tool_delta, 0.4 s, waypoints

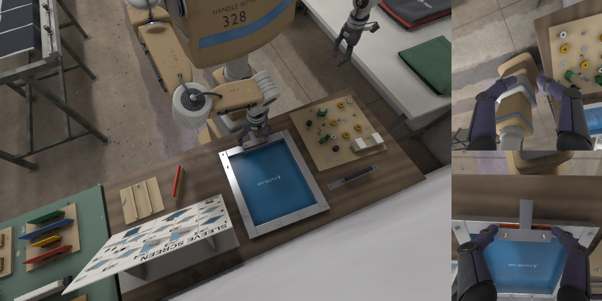R 59 784 402, 1 100 -4, 94 0 34, 94, tips 0 -58 146, 0 52 147. L 395 675 687, 0 100 0, 11 0 -99, 34, tips 0 26 146, 0 -25 147. Base. Camera 836, -6 91 41, 100 7 0

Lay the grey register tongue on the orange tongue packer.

R500500509500500500486t500519500i500472498 L500500500500500500500t500500500i500500500 B500500500
